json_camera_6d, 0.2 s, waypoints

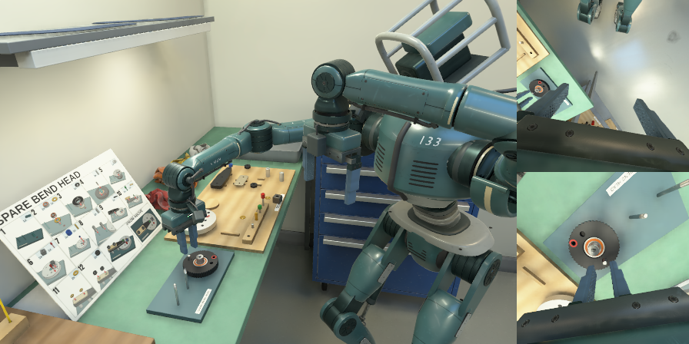R -187 200 965, 4 91 42, -64 35 -69, 24. L 139 26 713, 4 90 43, 52 35 -78, 110. Base. Camera 662, -4 -90 -43
{"right": {"position": [-0.187, 0.200, 0.965], "rotation": [0.769, 0.245, -0.590, -0.638, 0.347, -0.687], "gripper": 0.024}, "left": {"position": [0.139, 0.026, 0.713], "rotation": [0.850, -0.256, 0.460, 0.525, 0.348, -0.777], "gripper": 0.110}, "base": [0.000, 0.000, 0.000]}

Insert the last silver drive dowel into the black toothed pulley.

{"right": {"position": [-0.163, 0.164, 0.973], "rotation": [0.769, 0.244, -0.591, -0.639, 0.348, -0.686], "gripper": 0.026}, "left": {"position": [0.139, 0.026, 0.713], "rotation": [0.850, -0.255, 0.460, 0.525, 0.348, -0.777], "gripper": 0.110}, "base": [0.000, 0.000, 0.000]}
